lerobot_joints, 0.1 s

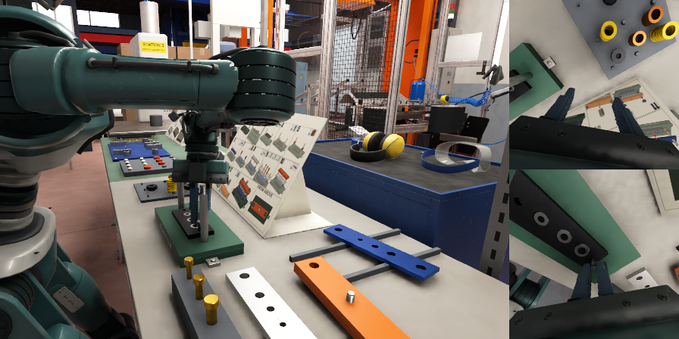R joints 90 33 -105 123 -90 92 -150, 306 -140 63, -14 -25 -96, 87 -50 0, 11. L joints 94 41 -98 114 91 -84 -152, 405 140 112, 0 0 -100, 71 71 0, 67. Torso joints 421. Base. Camera 127 -758 337, 43 87 -25, 90 -44 1
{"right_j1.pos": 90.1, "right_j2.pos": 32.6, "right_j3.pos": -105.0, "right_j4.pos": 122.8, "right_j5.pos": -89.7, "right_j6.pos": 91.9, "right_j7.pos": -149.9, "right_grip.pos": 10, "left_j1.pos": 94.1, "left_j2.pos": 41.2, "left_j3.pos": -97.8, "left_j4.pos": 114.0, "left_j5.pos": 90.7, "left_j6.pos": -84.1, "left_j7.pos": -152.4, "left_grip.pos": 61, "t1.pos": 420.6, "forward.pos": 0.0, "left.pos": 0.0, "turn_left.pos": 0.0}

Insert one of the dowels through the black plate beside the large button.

{"right_j1.pos": 89.4, "right_j2.pos": 32.4, "right_j3.pos": -105.6, "right_j4.pos": 122.5, "right_j5.pos": -90.6, "right_j6.pos": 91.5, "right_j7.pos": -149.8, "right_grip.pos": 0, "left_j1.pos": 94.1, "left_j2.pos": 41.2, "left_j3.pos": -97.8, "left_j4.pos": 114.0, "left_j5.pos": 90.7, "left_j6.pos": -84.1, "left_j7.pos": -152.3, "left_grip.pos": 61, "t1.pos": 420.6, "forward.pos": 0.0, "left.pos": 0.0, "turn_left.pos": 0.0}
